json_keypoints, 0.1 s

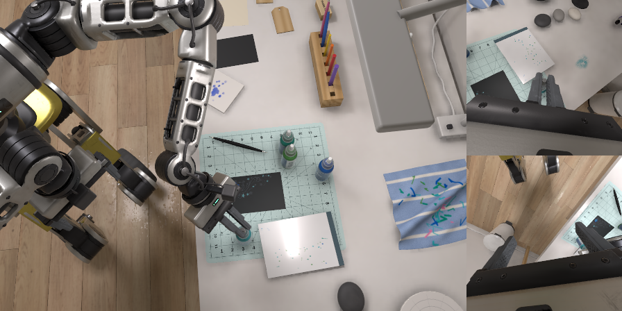R 340 25 283, 0 0 -100, 0 100 0, 110. L 565 175 128, 71 4 -70, 6 -100 0, 10. Camera 680 70 990, -25 24 -94, 77 64 -4
{"right": {"points": [340.4, 24.8, 403.3, 340.5, -40.2, 283.3, 340.4, 89.8, 283.4]}, "left": {"points": [480.4, 170.3, 212.4, 566.4, 160.6, 128.0, 564.6, 190.2, 127.9]}}

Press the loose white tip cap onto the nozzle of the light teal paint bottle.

{"right": {"points": [340.3, 24.7, 403.3, 340.3, -40.3, 283.3, 340.3, 89.7, 283.3]}, "left": {"points": [480.4, 170.4, 205.4, 566.3, 162.5, 121.0, 564.7, 188.2, 120.9]}}
